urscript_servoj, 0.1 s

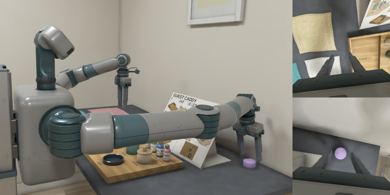R joints 91 13 -85 39 -99 79 -158, 888 -181 854, 28 2 -96, 7 -100 0, 78. L joints 103 66 -81 102 100 -110 37, 540 453 980, 0 1 -100, -1 -100 -1, 60. Torso joints 555. Base. Camera -102 -1007 1324, 47 86 -18, 88 -47 3
servoj([1.5950, 0.2272, -1.4879, 0.6769, -1.7286, 1.3768, -2.7547]) # right
rq_move(100) # right
servoj([1.8044, 1.1523, -1.4102, 1.7751, 1.7405, -1.9181, 0.6532]) # left
rq_move(136) # left
set_torso([0.555])
set_base([0.000, 0.000, 0.0000])

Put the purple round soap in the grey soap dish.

servoj([1.5841, 0.2250, -1.4904, 0.6764, -1.7317, 1.3664, -2.7521]) # right
